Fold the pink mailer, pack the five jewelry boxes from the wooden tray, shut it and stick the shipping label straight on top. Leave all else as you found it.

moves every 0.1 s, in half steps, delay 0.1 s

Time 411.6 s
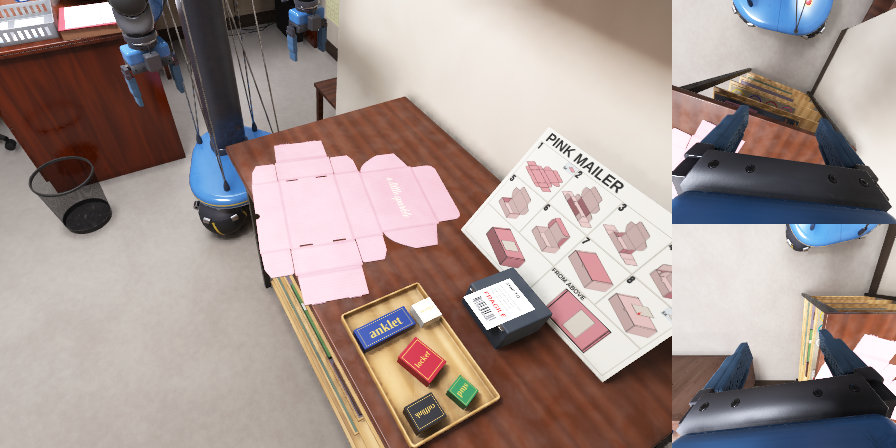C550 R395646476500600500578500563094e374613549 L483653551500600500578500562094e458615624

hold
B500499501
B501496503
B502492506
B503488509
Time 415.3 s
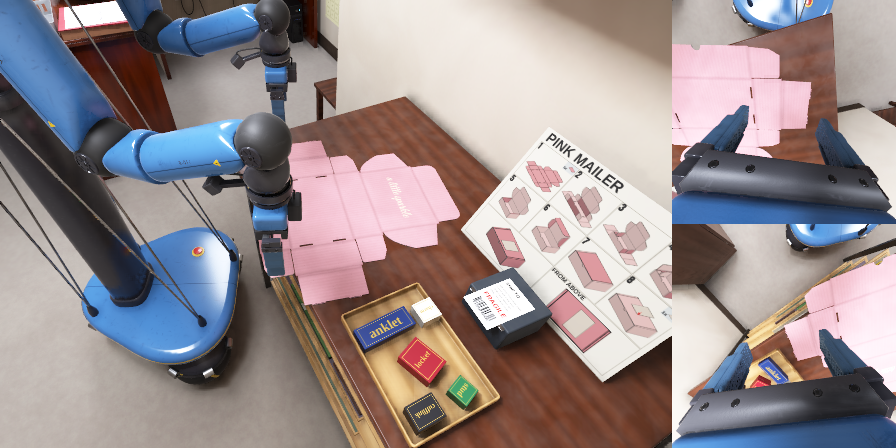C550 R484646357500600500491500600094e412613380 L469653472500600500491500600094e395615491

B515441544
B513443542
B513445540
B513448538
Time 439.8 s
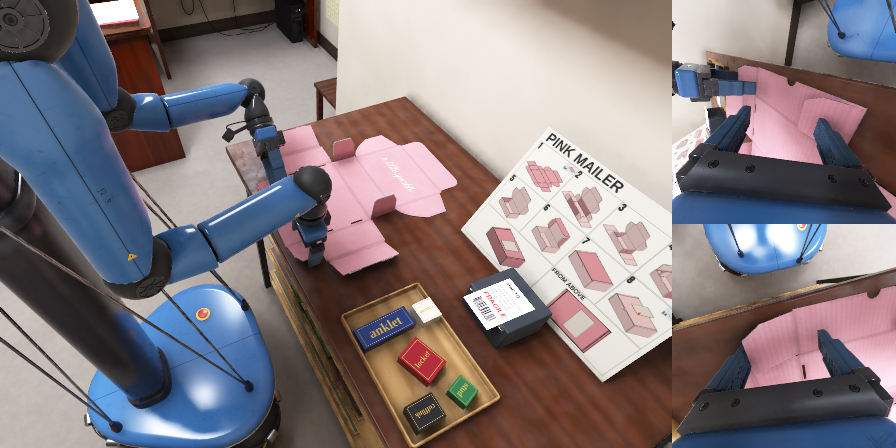C550 R488688397488596524459473587091e430627335 L469682438532565431472576559089e386627434

R481432542547500523500
R479442548545500521500 L499504499497500500500
R479460548544500520500
R480484547538500518500
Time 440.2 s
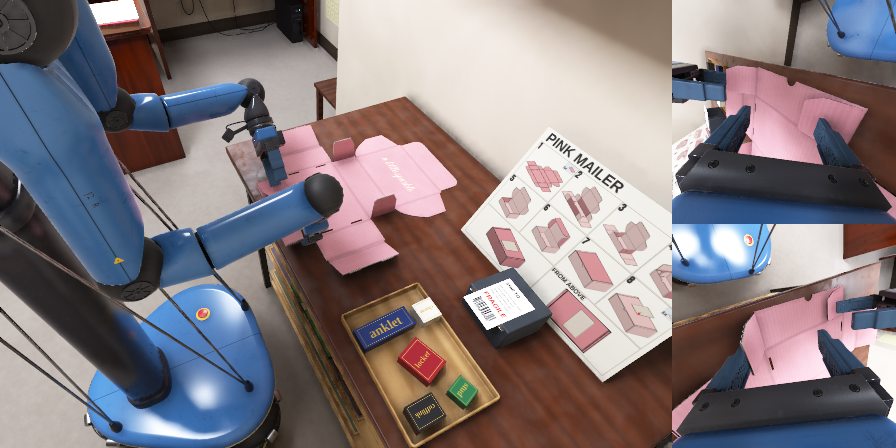C550 R484676406474580554466440572090e429627335 L469682438532565431473576559089e386627434

R481504545531500514500
R484518539519500509500
R485526532509500505500
R489530522
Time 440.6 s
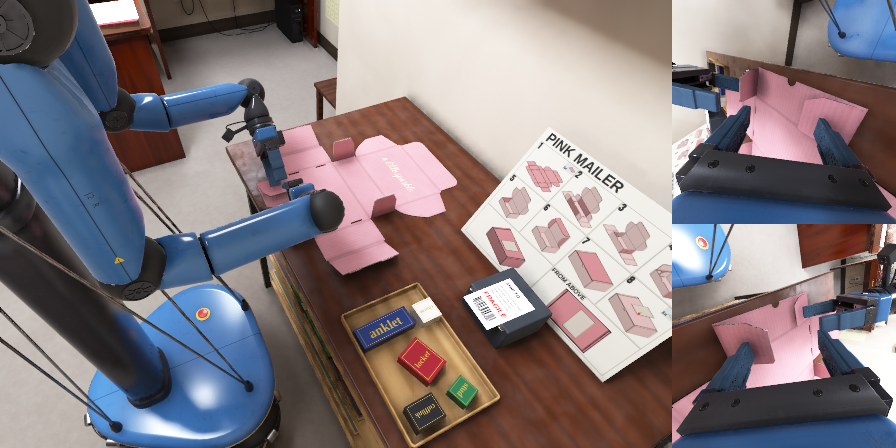C550 R480677415468566568472424559090e430627335 L469682438532565431473576559089e386627434

R494532513
R496520507
R501502499 L496500504
R514476469 L484474534
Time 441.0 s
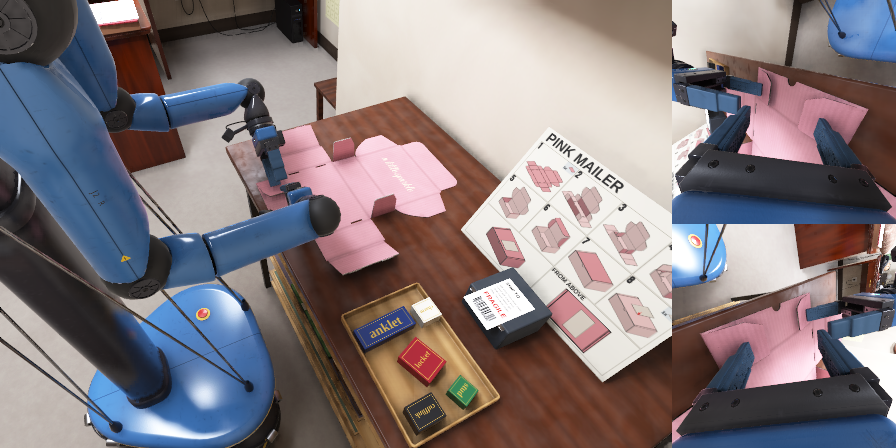C550 R478681418468565569472424559090e431627336 L469682438532565431473576559089e386627434

R530448439501500499486 L470444564500502500491
R538430430501496496500 L466430574506508500500
R536432441498486490500 L467436564514516496500
R530456487497466473500 L478460540532536488500
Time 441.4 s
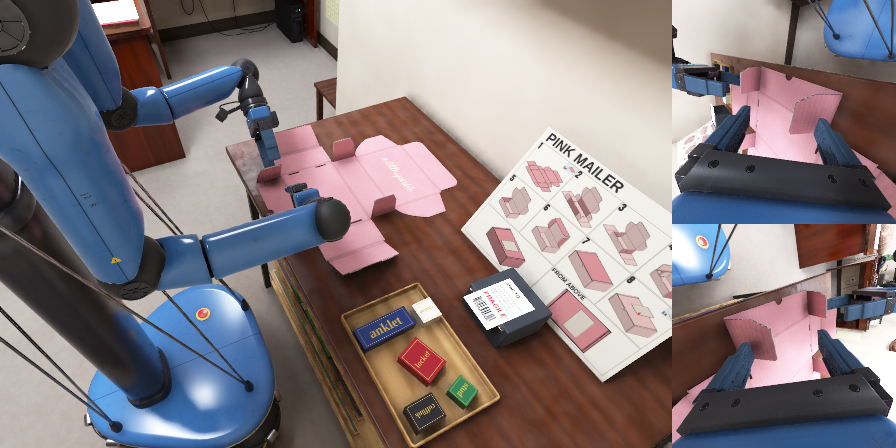C550 R485670406468565568469424557090e430627336 L463670451530566432476575562090e388627436

R525482538496448456500 L490484518548554482500
R520500568495438448500 L496496507554564481500
R514508577497436446500 L496502504554568481500
R509510580500436449500 L496506502549572484500
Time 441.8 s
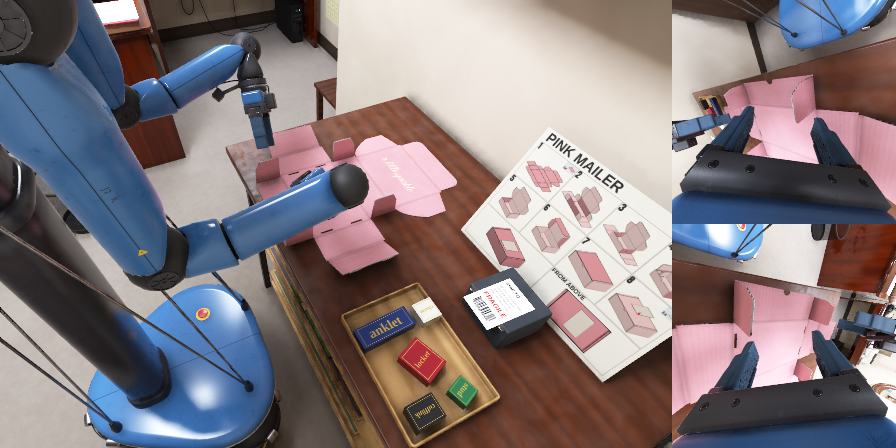C550 R490667414467578553427443538076e442626343 L461667455516585450516548586080e388627436

R508510582501434450500 L494508498546574490500
R509512580500434452500 L494508498545574492500
R509512577499434453500 L497510497542574495500
R508510572500438457500 L497510497538568496500
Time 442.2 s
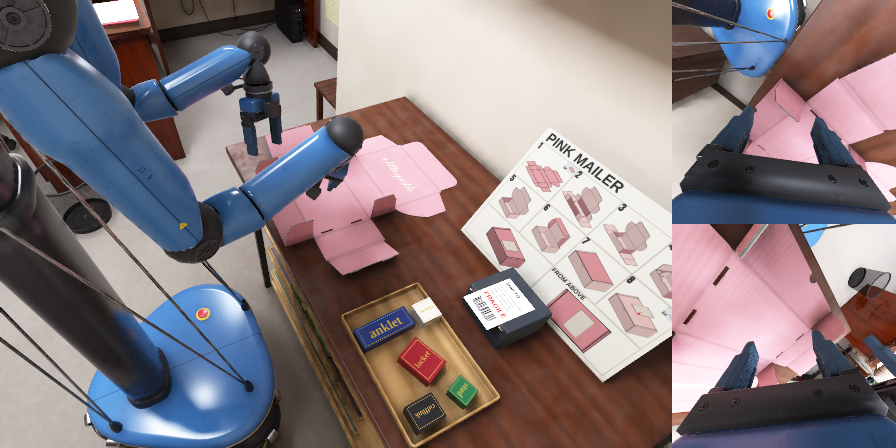C550 R491670432476589537403477493076e450624355 L460669455502597478566516574080e387627435

R506508562502446464500 L497510497534560495500
R505504542501464474500 L497506497522542496500
R503500521502480486500 L499502499513522498500
R502500507500492494500 L500500500506508500500
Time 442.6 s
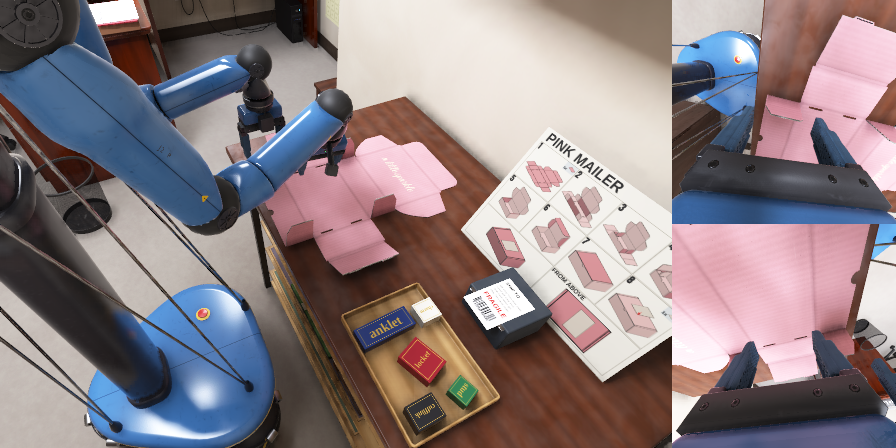C550 R493672444485594531409499459076e453621363 L459670455500600499590500544080e384627433

L500500500
hold
hold
R499540501
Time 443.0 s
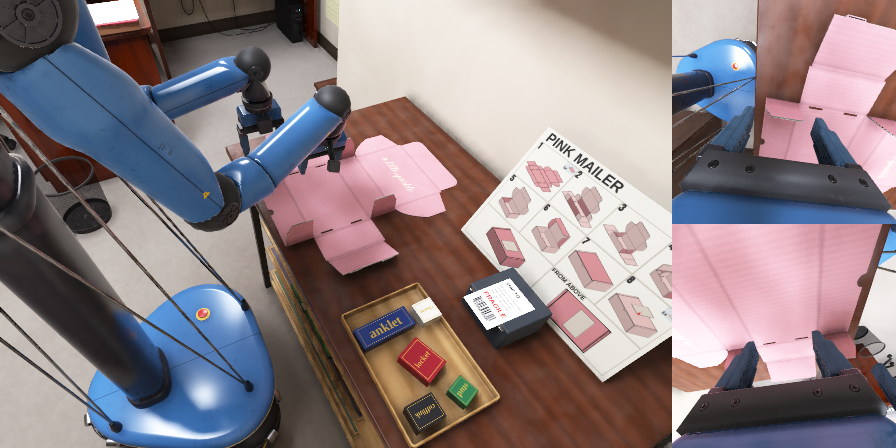C550 R493672445486594530410500457076e453621363 L459671455500600501590500543080e383627433

R500580503501500501500 L500502500
R501588501 L501518499
R503576500 L501534499
R500554500 L501542499
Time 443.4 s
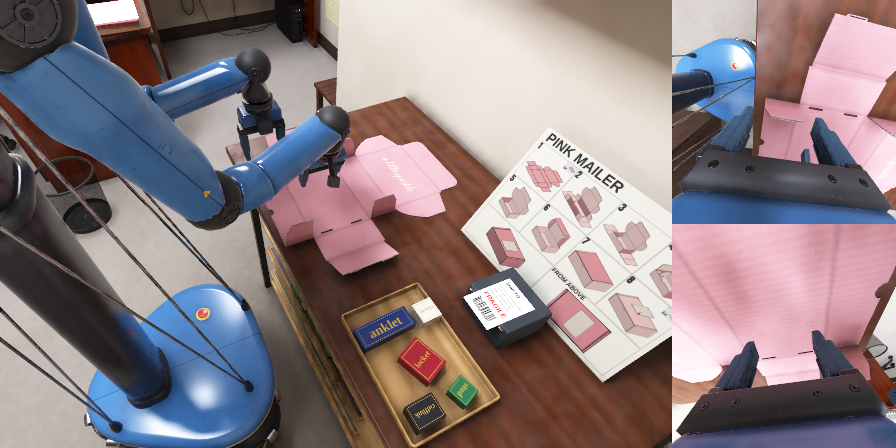C550 R493687445485594531410500457076e454620364 L459673455500600500590500543080e383627433

R500532500 L501542499
R500522500 L501540499
R499528499 L503538500
L509524505499502499500
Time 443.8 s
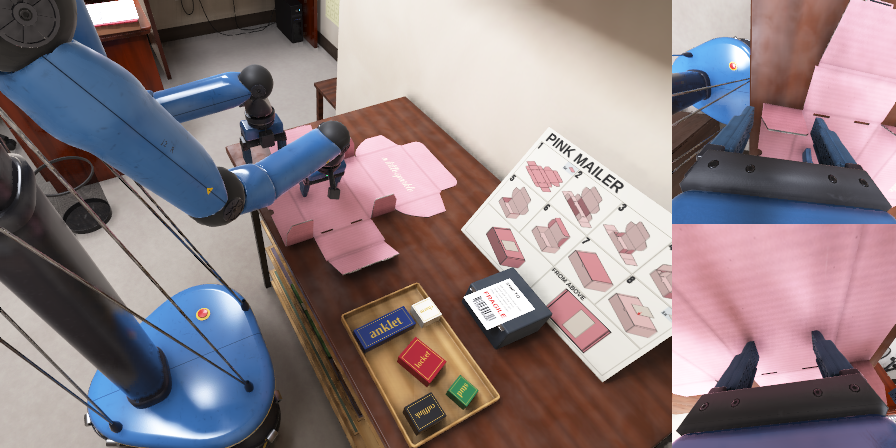C550 R493692445486594531410500457075e455619366 L459682454500600501590500543080e383627433

L516508509
L518498510500500500500
L518494510
L519488509
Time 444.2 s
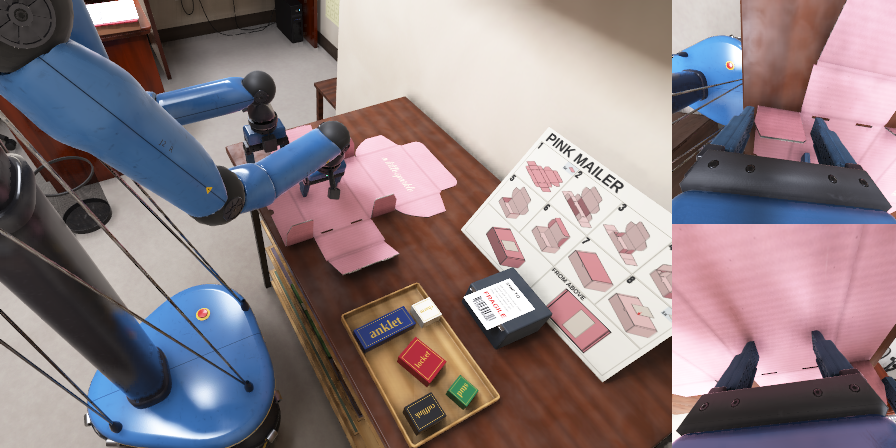C550 R493692445485594531410500457075e455620365 L462684455500600500591499542081e385627434

R499528499 L528482511
L535480515
L541478520
R497528497500500500500 L550478523
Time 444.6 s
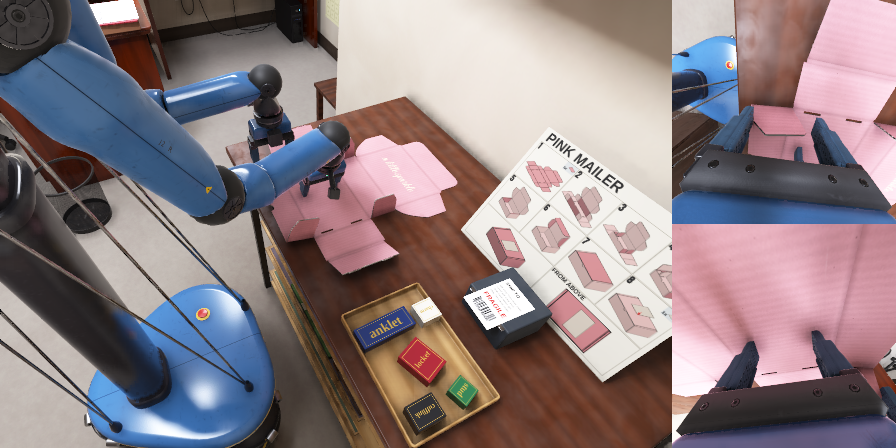C550 R493692445486594531409500458075e455620366 L466680457499600500591501542082e391627436

L554482524
L557490526
L557500526
L555510525
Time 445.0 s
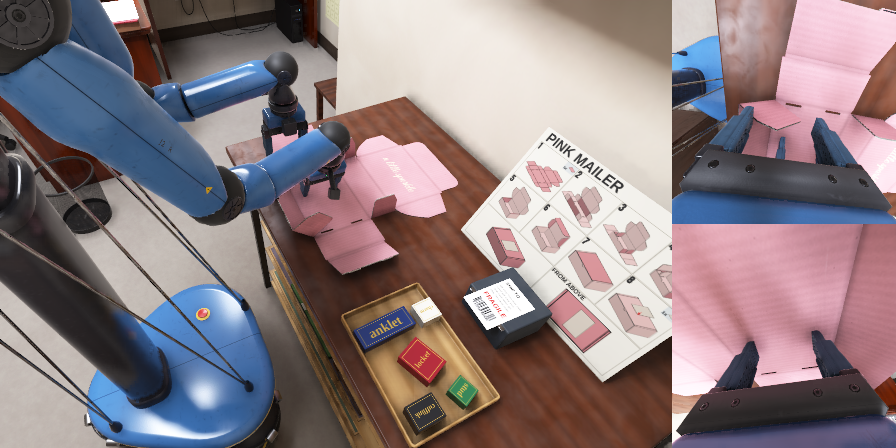C550 R494692445486594532409500458075e455620366 L475675461499600500591501542082e402625439

L551518524
L541524520
R497522497499500499465 L532526515
R497488497 L519522509
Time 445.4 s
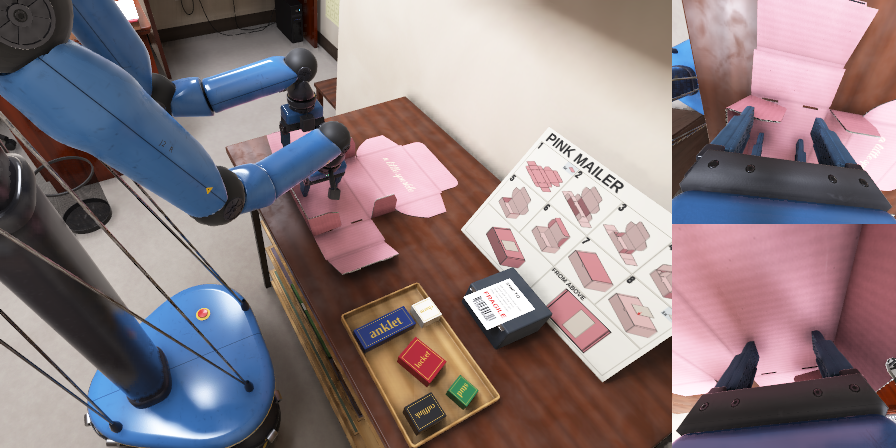C550 R494692445486594532409500458075e455620365 L485676465499600500591501542080e410623442

R497450497
R499414501 L497512500
R493410496
R479426487503500503500
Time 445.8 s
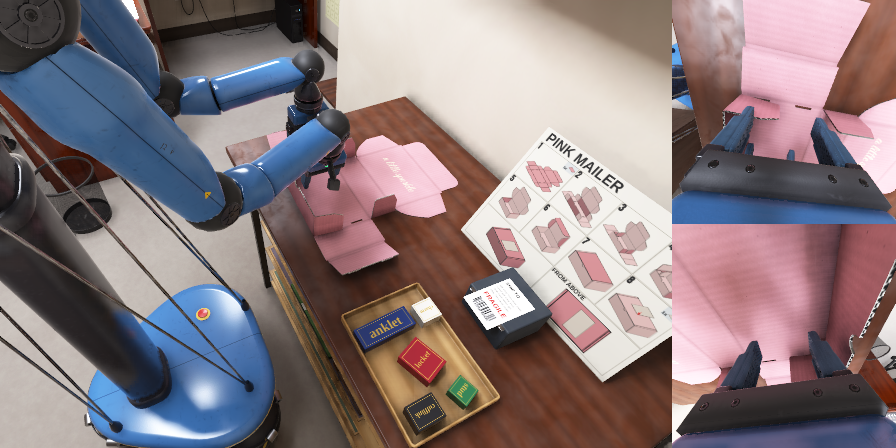C550 R493680445486594531409501458051e453621363 L487677466499600500591501542080e411623442

R460448475507500507500
R440474465510498506500
R431500460512498505485
R449538470509500505500
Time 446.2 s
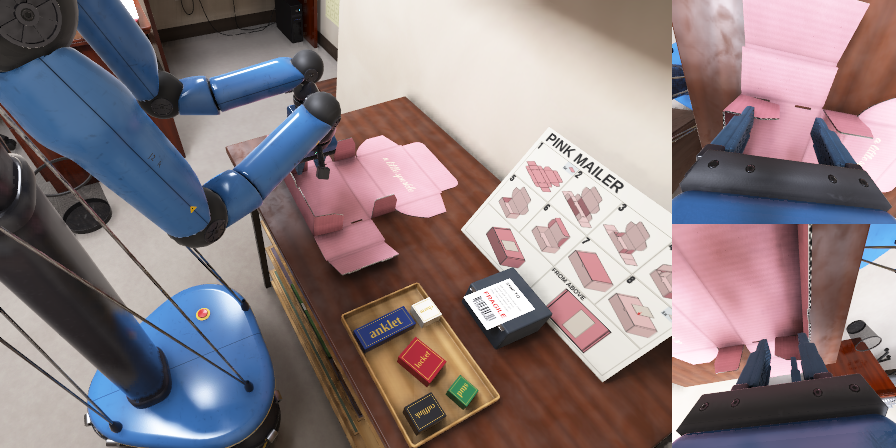C550 R483670439484591537410501457040e444625351 L487677466499600500591501542080e411623442

R476564484504500504500
R491548495
R500518500
hold
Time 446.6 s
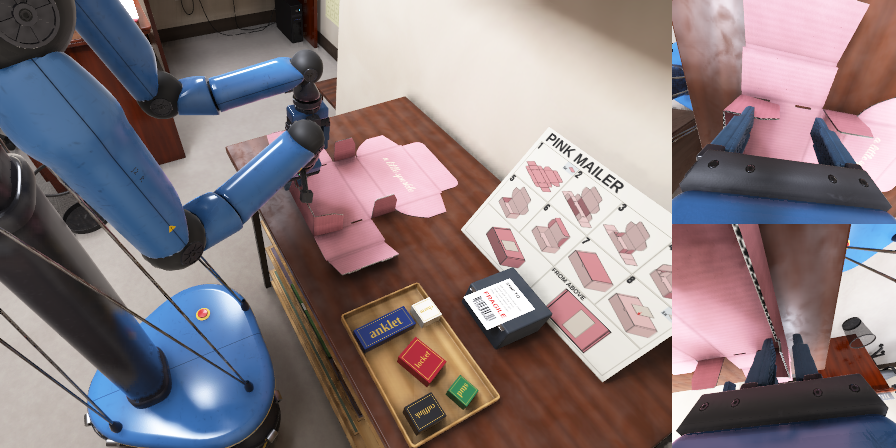C550 R477680436482590540410500457025e441626348 L487677466500600500591500542080e411623442

R500500500500500500475
hold
hold
hold
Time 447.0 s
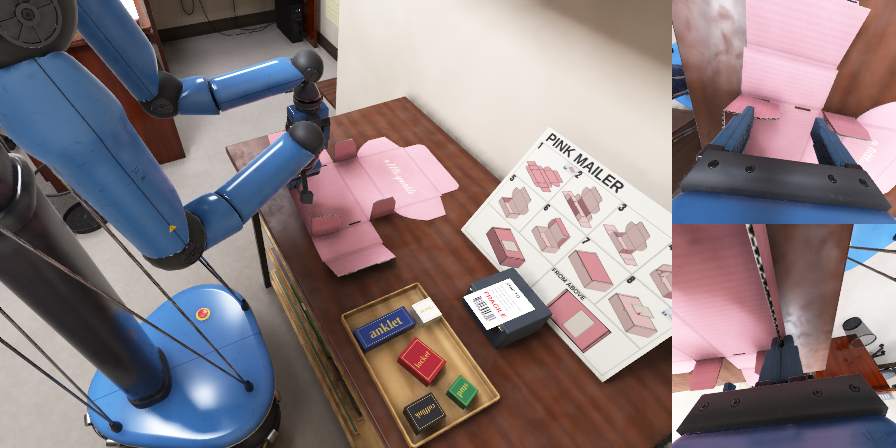C550 R478680436482590540409501458003e441626348 L487677466499600500591501542081e411623442

R499502499
R499512499
R499520499
R499522499
hold
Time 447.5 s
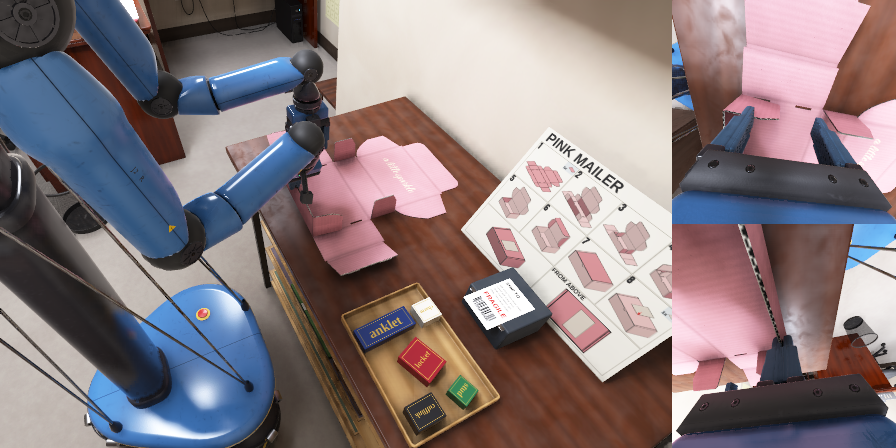C550 R478680436482590541409501458003e441626348 L487677466500600500591500542080e411623442

hold
L529486515
L561460533
L594464548501502499500
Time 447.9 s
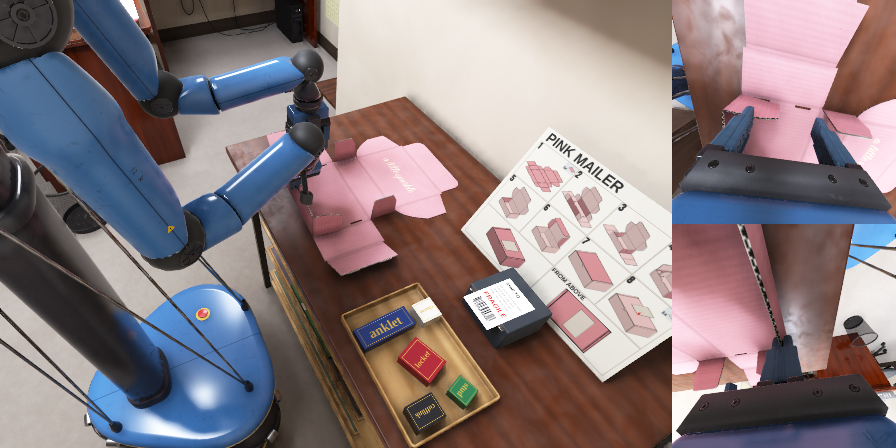C550 R478680436482589541409501458003e441626348 L491674468500600500591500542080e417621444

L604492552
L585522543500502500500
L555544528
L525560514
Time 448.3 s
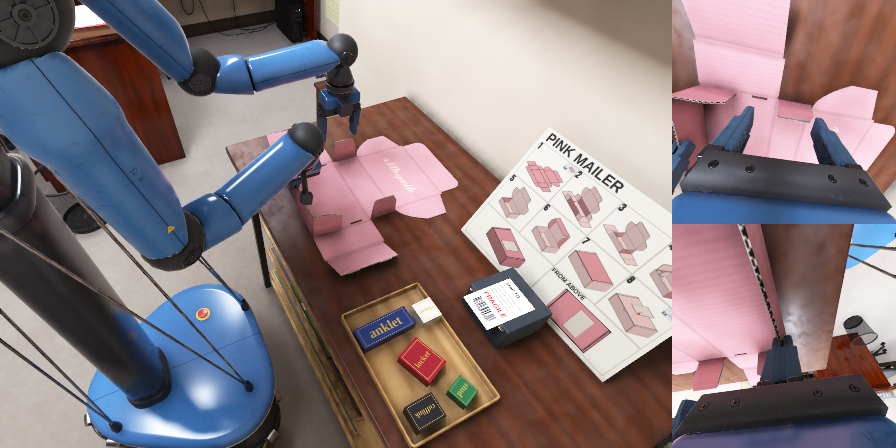C550 R478680436482589541409501458003e441626348 L509674477499600500591501541080e435611451

L506562505
L496542499
L490514496
L488500495
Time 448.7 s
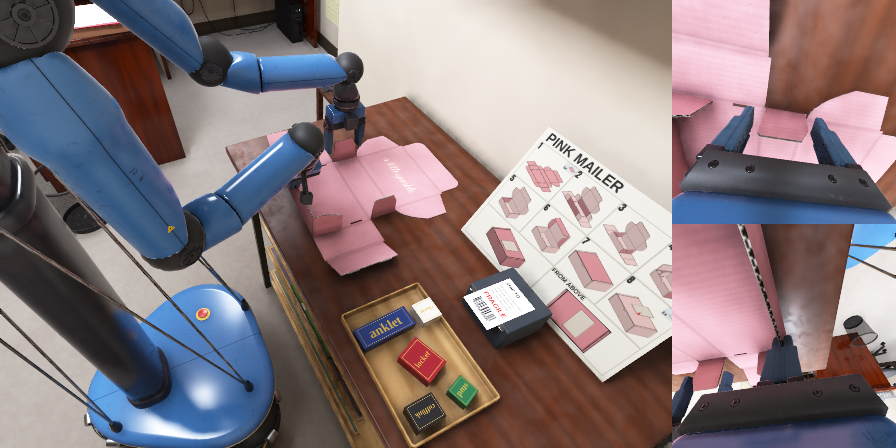C550 R478680436482589541409501458003e441626348 L510684478500600500591500541080e436610451

L488496495
L485492492
L480488490
L472484486
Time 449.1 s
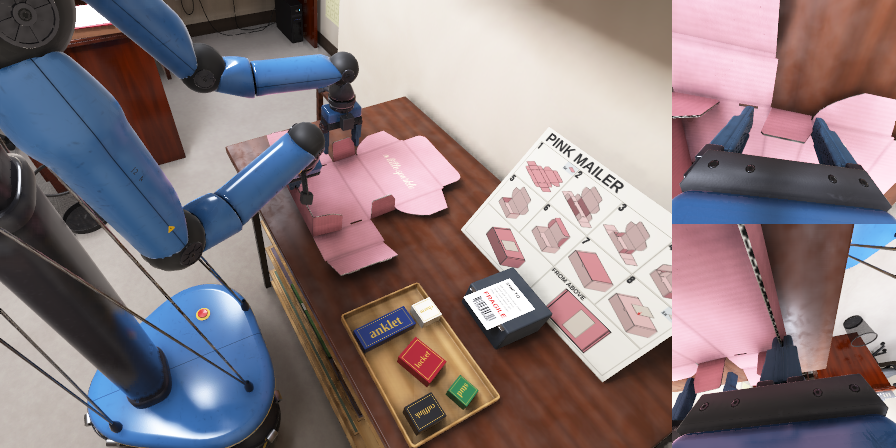C550 R478680436482589541409501458003e441626348 L508681476501600501591498541082e431613450

L462482482
L455484479495502509500
L450486477493502517500
L449492476490500520500
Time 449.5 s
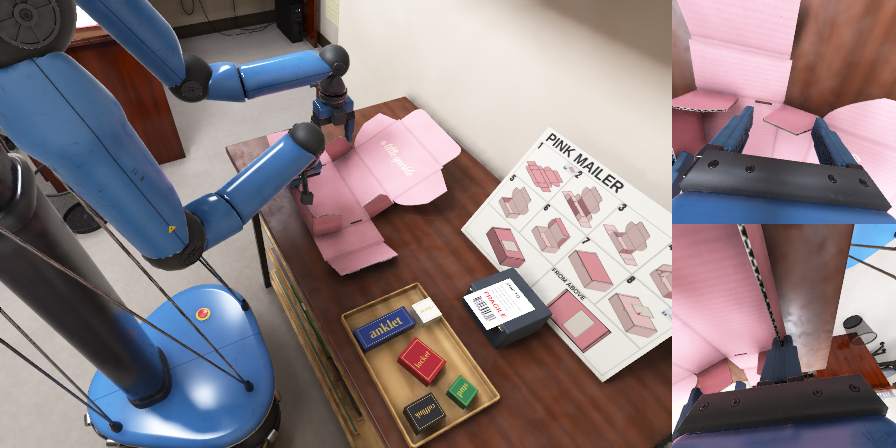C550 R478680436482589541409501458003e441626348 L501676473500600500592500540082e425617447

L448500475491500519500
L448510478494500516500
L452520479
L459526483
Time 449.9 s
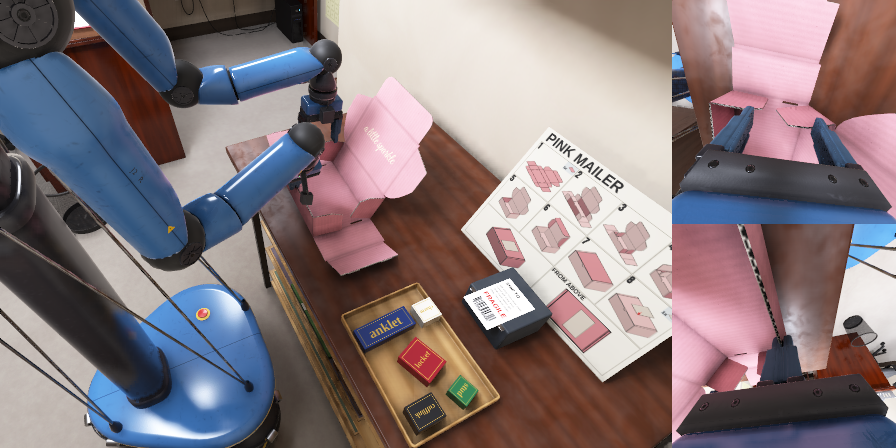C550 R478680436482589541409501458003e441626348 L491673468492600497591509540081e419620445

L467528486499500504500
L484528494502500494500
R500520500 L497528500506500484494
R500514500 L501528501504500490500
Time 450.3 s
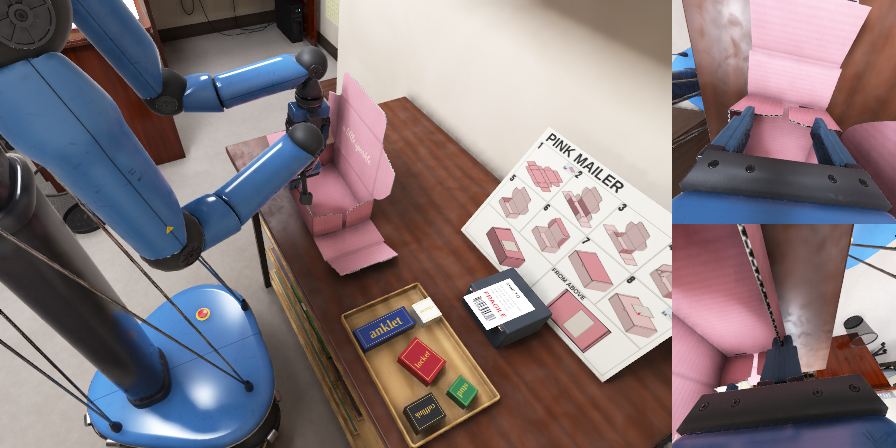C550 R478680436482589541409501458003e441626348 L486676466498600499591502541080e410623442

R500508500497498500526 L501526501500500500500
R503506500 L500526503499500504504
hold
R499506499497498500500
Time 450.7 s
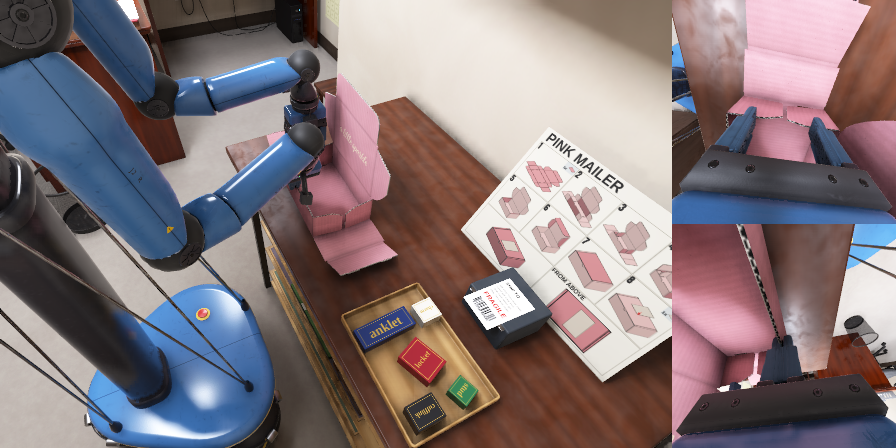C550 R478680436482589541409501458003e441626348 L486677466500600500591500541074e410624442

L503524503500500500500
R503502503
hold
hold
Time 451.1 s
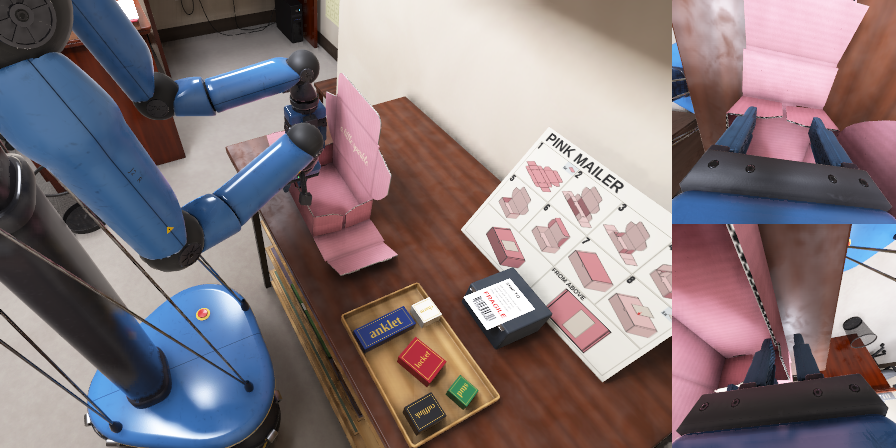C550 R477680435482590540409501458029e441626348 L486677466501600500591499541074e409624442

R506496500499502501471
R518460486495512503500
R533430465492524506500
R557442433487544512500
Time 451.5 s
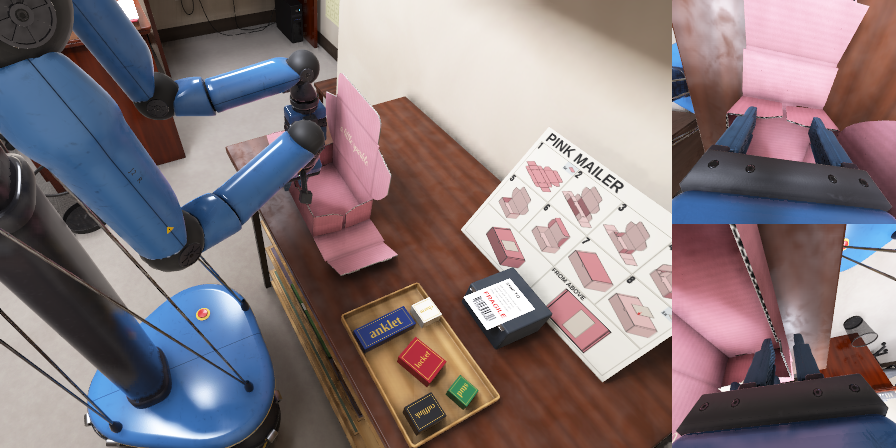C550 R480674433483590539407499464029e441626347 L486677466501600500591499541074e409624442

R575472406480562517500
R583486397478570518500
R586490397478572518500
R589496397478574518500
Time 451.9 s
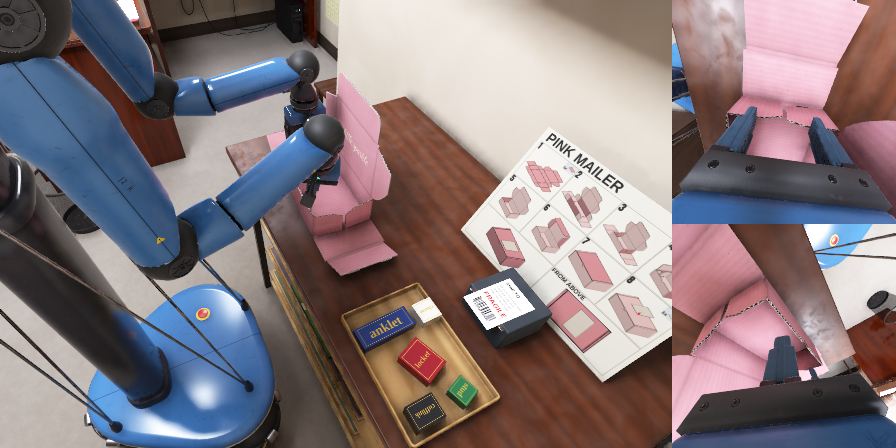C550 R495667412489594534402485510000e441626343 L486677466501600501591499541074e409624442

R589502397480576520500
R587520398480576520500
R585536401481574518500
R577542410483570517500
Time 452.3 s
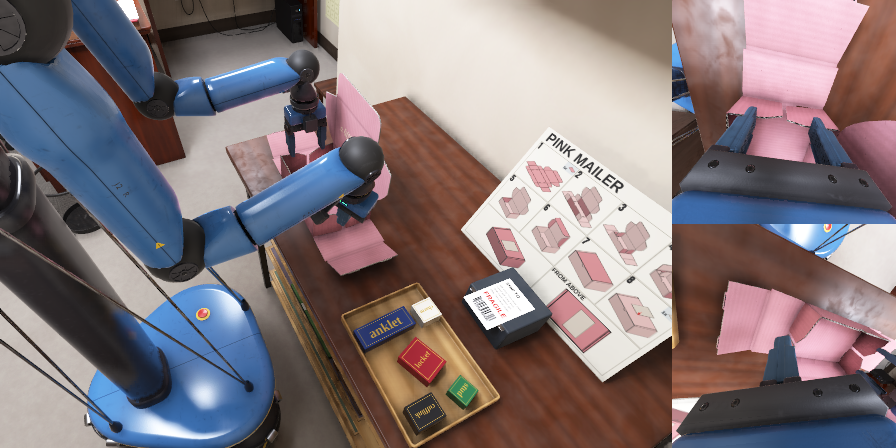C550 R513669390492596526426477563000e447626343 L486677466501600500591499541074e409624442

R566540422484562515500
R546530448488542511500
R527518473493524505500
R514508491
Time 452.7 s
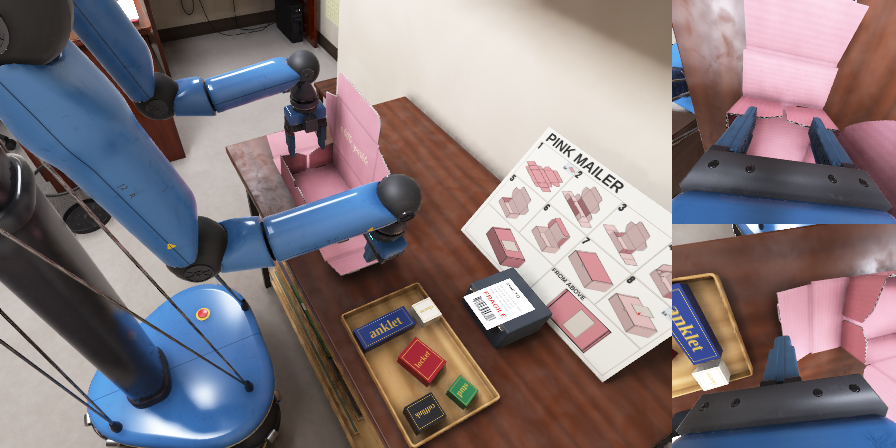C550 R525675375491598520458478588000e453625343 L486677466501600501591499541074e409624442

R508504499497502500500
hold
R503502503
R503508503
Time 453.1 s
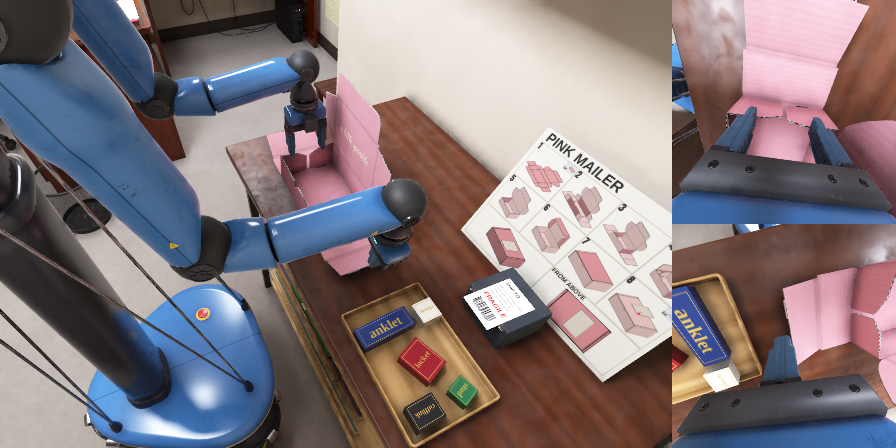C550 R526676374492598519460479589000e454625343 L486677466501600501591499541074e409624442

R506536502
R507566504
R510578501
R510574501
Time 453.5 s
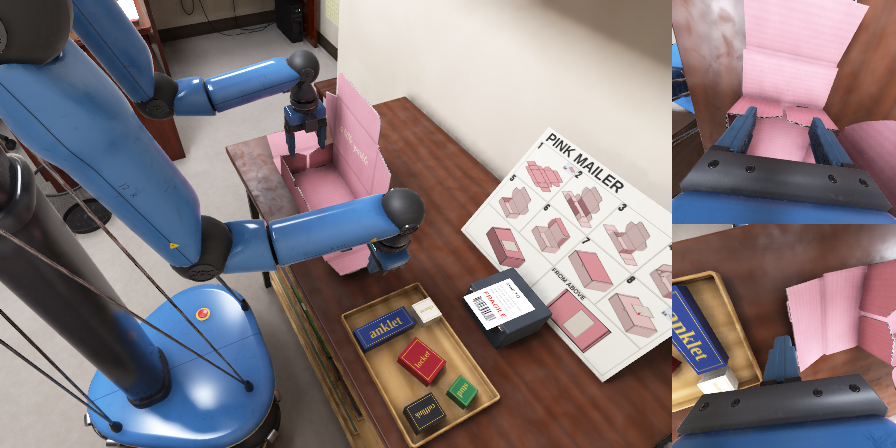C550 R526685374491598519460479589000e455624343 L486677466501600500591499541074e409624442

R505546510506500502500
R498514517509500505500
R496490523506500502500
R493478529
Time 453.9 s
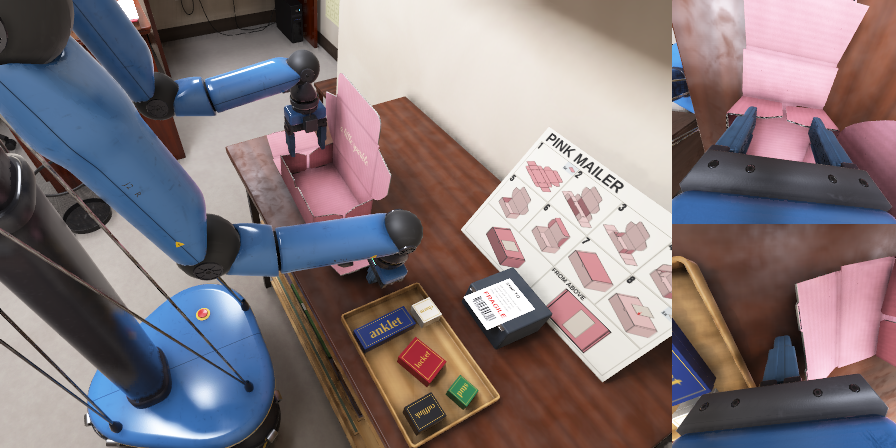C550 R526693376489597523460475588000e456624343 L486677466501600501591499541074e409624442

R490474529
R489476530
R487480536
R485484541
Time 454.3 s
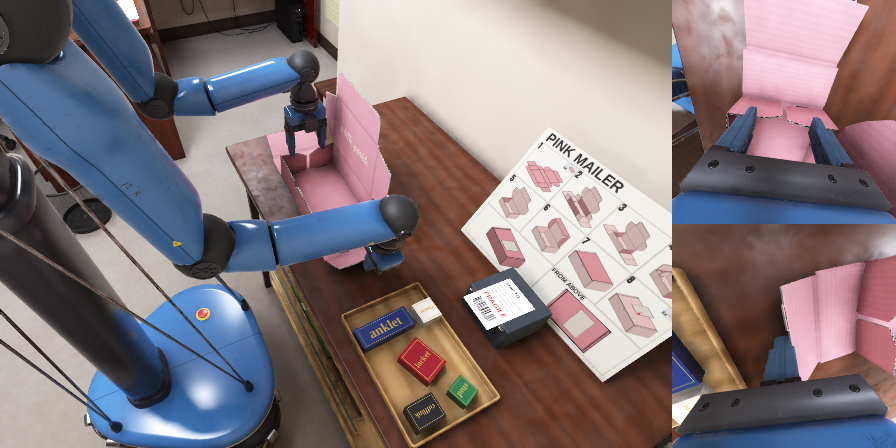C550 R524686382490597523460475588000e454624344 L486677466501600501591499541074e409624442

R484492545
R483506546
R488536535499500501500
R494564522497500500500
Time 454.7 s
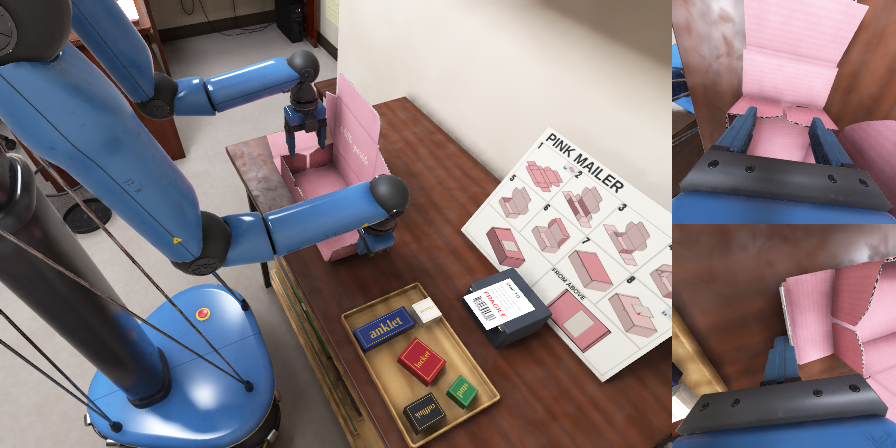C550 R520684390490597523460475588000e453624346 L486677466501600501591499541074e410623442

R495558517
R510508506499500501514 L510508506499500501500 B500500500
R510508506499500501505
hold
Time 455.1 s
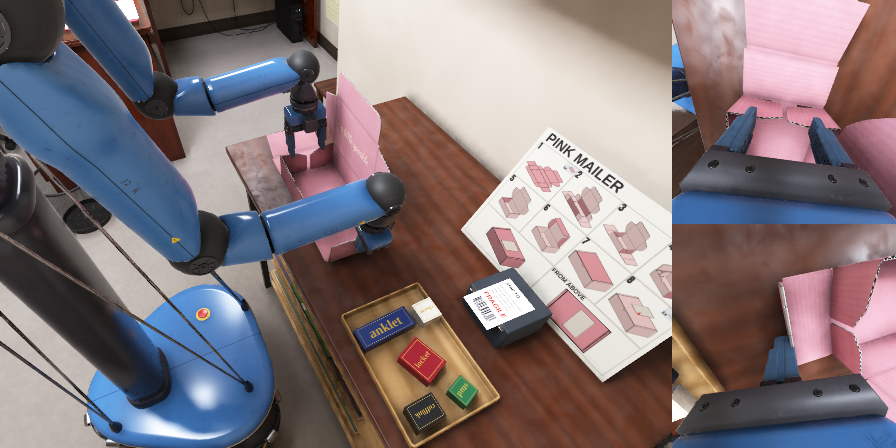C550 R521684390491597523460476588000e453625346 L487676466501600501592499540074e410624442

hold
hold
hold
hold
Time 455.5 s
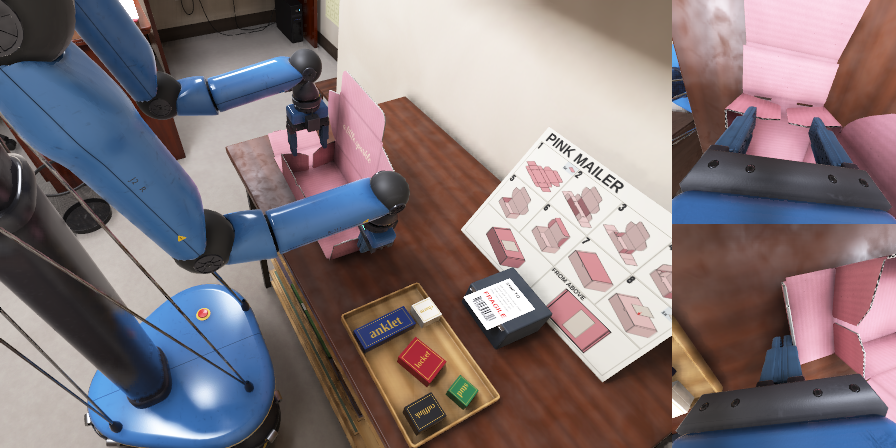C550 R522684391491597523460476588000e454624346 L487676466501600501591499540074e410623442

R499500501500498503500 L506504502
R497490500502498504500 L510502506500498500500
R500488500503498503500 L509506505
R500492503504500501500 L501512501
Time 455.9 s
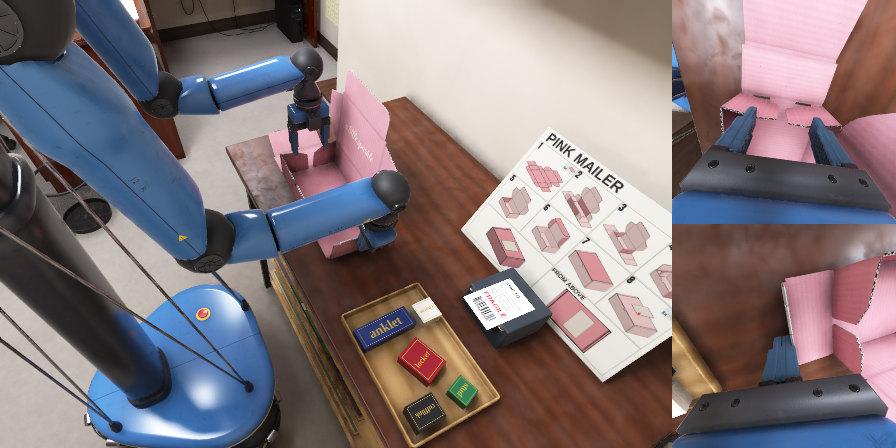C550 R521683391489597524460474588000e454624346 L488676467502600501591498541074e411623442

R497496513506500502500 L499514501
R491500522507500504500
R493512520
R497524513
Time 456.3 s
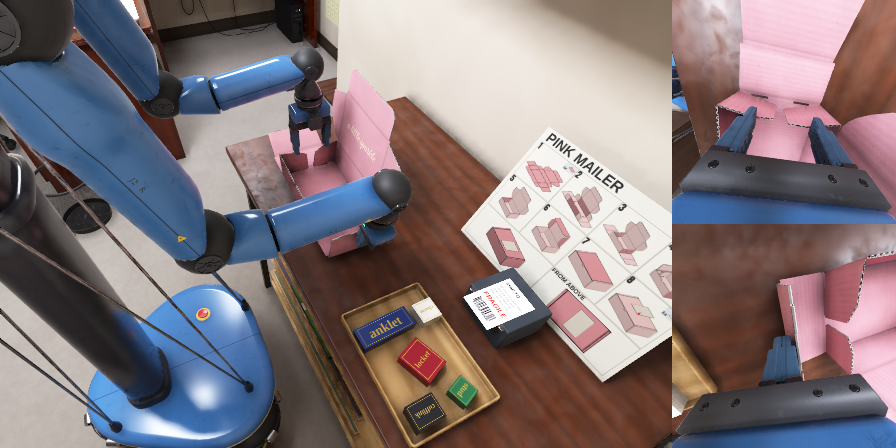C550 R520682393487595528460469587000e454624346 L489676467502600501591498541074e412623442

R499532504497500500500
R503542497494500498500
R504544496491500498500
R501536499491500498500
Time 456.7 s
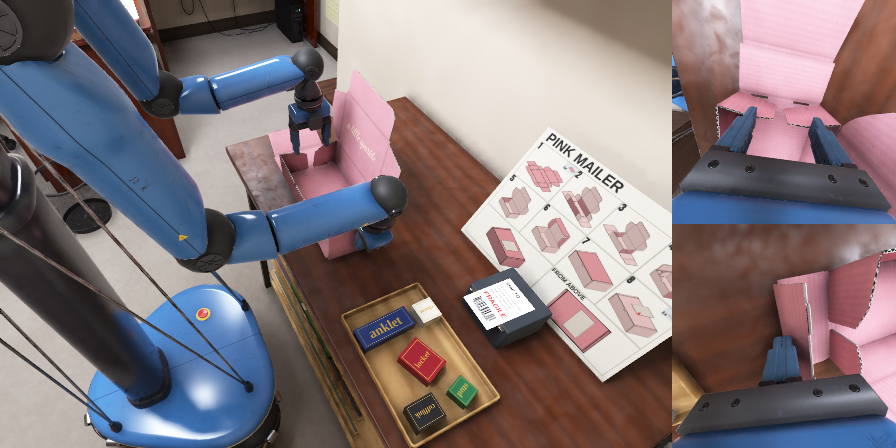C550 R520689393489596525460472587000e454624346 L489676467502600501591498541074e412623442

R500512503494500498500
R496490507
R495474512501498501500
R495468514503498503509
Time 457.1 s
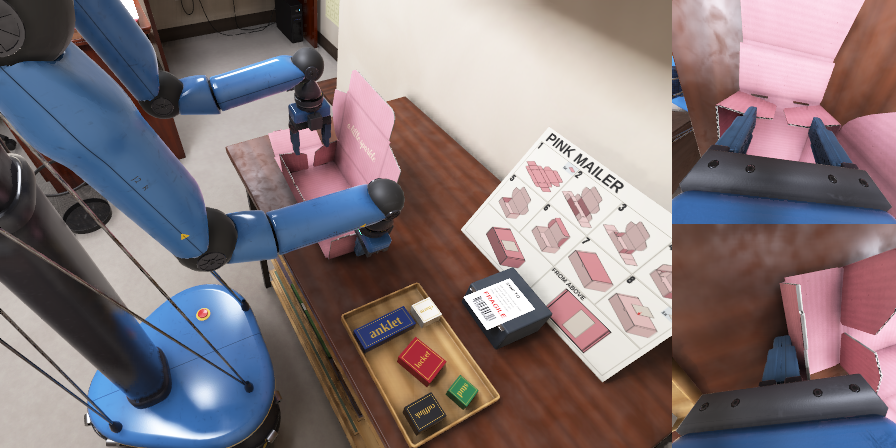C550 R520690393490597522460476588000e454624347 L489676467502600501591498541074e412623442

R495468514
R495468514503500500528
R497468513504500501500
R497468513504500501525
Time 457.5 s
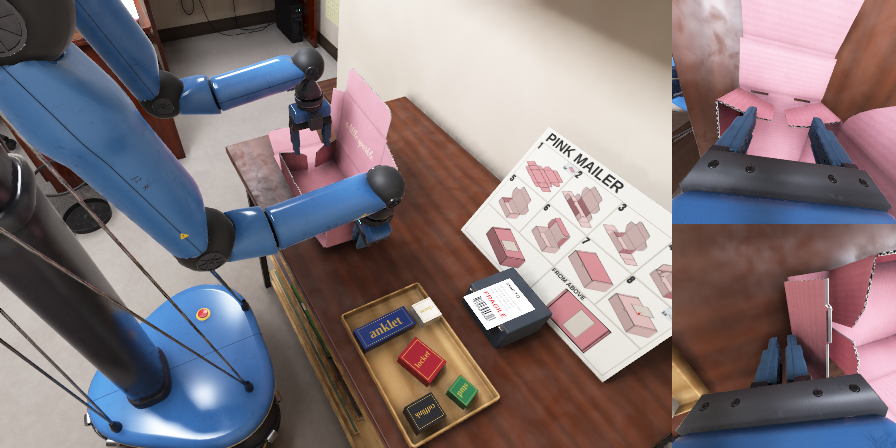C550 R519683395489597524460474588026e453624347 L489676467502600501591498541074e412623442

R494470516506500502500
R490472523507500504500
R486476533507500504500
R483482544506500502500
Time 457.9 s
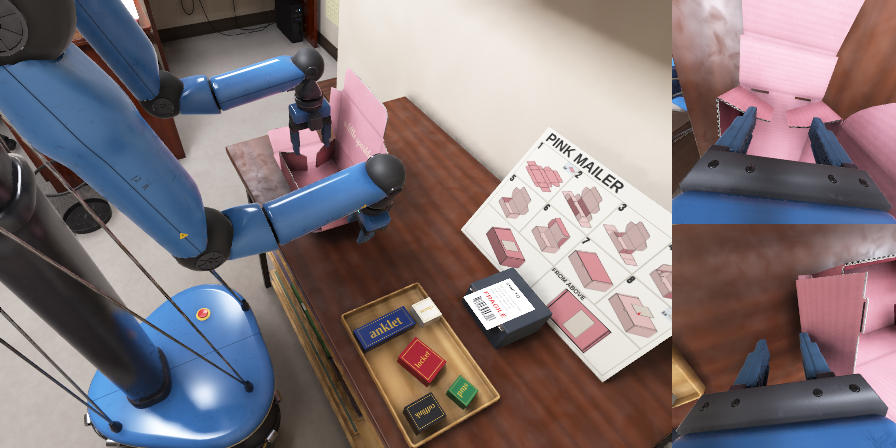C550 R517676399487595528460469586044e453624347 L489676467502600501591498541074e412623442

R480490549506500502500
R479500548
R481508545501500501500
R483512541
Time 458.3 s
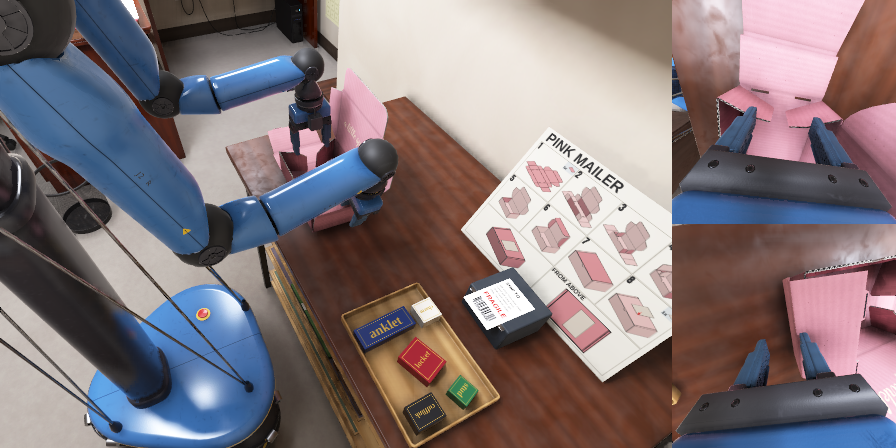C550 R513674410486594531461466585044e453624350 L489676467502600501591498541074e412623442

R485516535
R488522529496500499497
R489522522486500495500
R494520513478500491500
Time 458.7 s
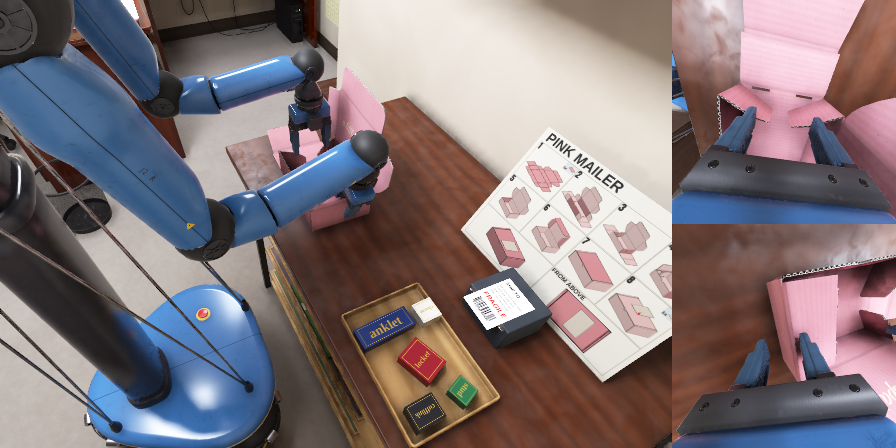C550 R510676416487595529460468586044e453623352 L488676467501600501591498541074e412623442

R498514506484500494500
R500508500493500496500
hold
hold
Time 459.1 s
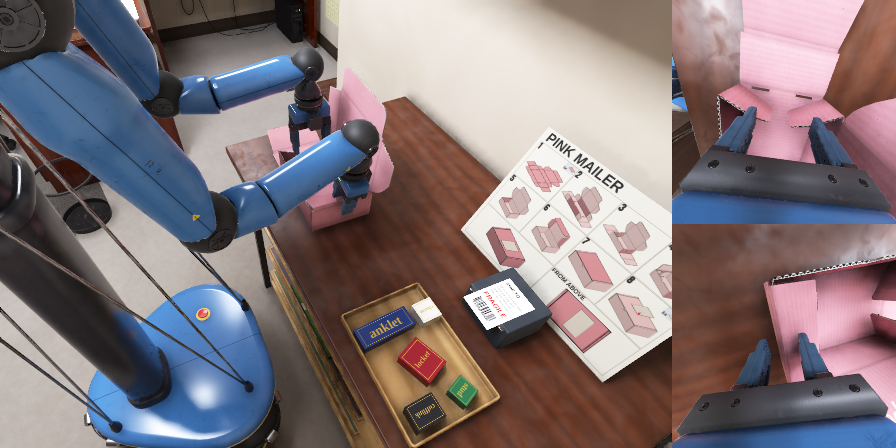C550 R509678418491597521459477588041e453623354 L488676467502600501591498541074e412623442

hold
hold
L493510507497500503500
L488512516499500504500
